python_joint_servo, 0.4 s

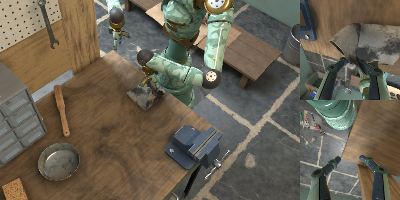R joints 6 56 -35 136 46 -96 30, 225 -190 895, 0 0 -100, 91 42 0, 32, tips 0 -22 96, 0 22 97. L joints 50 34 -71 112 54 -115 160, 309 124 916, -8 31 -95, 0 -95 -31, 0, tips 0 11 95, 0 1 95. Torso joints 457. Camera 919 584 1904, -46 -36 -81, -68 73 6
right.servo_j([0.106, 0.985, -0.607, 2.370, 0.806, -1.669, 0.527])
right.gripper.move(0.032)
right.move_thumb(0.000, -0.022, 0.096)
right.move_index(0.000, 0.022, 0.097)
left.servo_j([0.879, 0.595, -1.237, 1.957, 0.937, -1.999, 2.798])
left.gripper.move(0.000)
left.move_thumb(0.000, 0.011, 0.095)
left.move_index(0.000, 0.001, 0.095)
torso.move(0.457)

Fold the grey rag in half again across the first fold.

right.gripper.move(0.033)
left.servo_j([0.881, 0.545, -1.261, 1.917, 0.916, -2.019, 2.814])
left.move_thumb(0.000, -0.011, 0.082)
left.move_index(0.000, 0.028, 0.069)
